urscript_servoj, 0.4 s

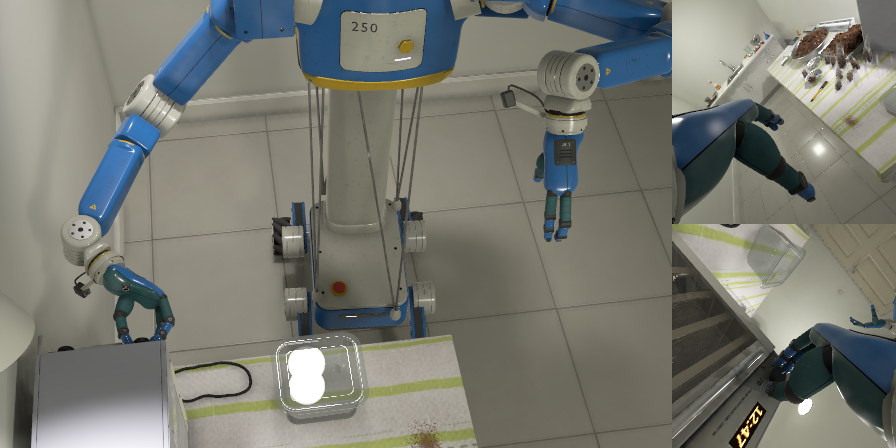R joints 8 41 13 73 -61 59 -2, 628 -442 300, 100 7 0, -7 98 -18, 25, tips 15 22 124, 21 61 126, 4 63 125. L joints 55 77 -32 127 69 -87 59, 517 229 487, 0 0 -100, -100 0 0, 96, tips 15 12 123, 21 -106 124, 4 -106 125. Torso joints 757. Base. Camera 1388 -198 1726, -57 6 -82, 7 100 2
servoj([0.1324, 0.7145, 0.2220, 1.2747, -1.0580, 1.0351, -0.0430]) # right
rq_move(188) # right
set_thumb([0.015, 0.022, 0.124]) # right
set_index([0.021, 0.061, 0.126]) # right
set_middle([0.004, 0.063, 0.125]) # right
servoj([0.9596, 1.3519, -0.5612, 2.2211, 1.2031, -1.5221, 1.0268]) # left
rq_move(0) # left
set_thumb([0.015, 0.012, 0.123]) # left
set_index([0.021, -0.106, 0.124]) # left
set_middle([0.004, -0.106, 0.125]) # left
set_torso([0.757])
set_base([0.000, 0.000, 0.0000])

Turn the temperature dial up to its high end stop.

servoj([0.1331, 0.7148, 0.2225, 1.2731, -1.0576, 1.0354, -0.0436]) # right
rq_move(237) # right
set_thumb([0.015, 0.033, 0.122]) # right
set_index([0.021, 0.054, 0.124]) # right
set_middle([0.004, 0.058, 0.123]) # right
servoj([0.9603, 1.3512, -0.5616, 2.2212, 1.2028, -1.5230, 1.0273]) # left
set_base([0.000, 0.000, 0.0006])
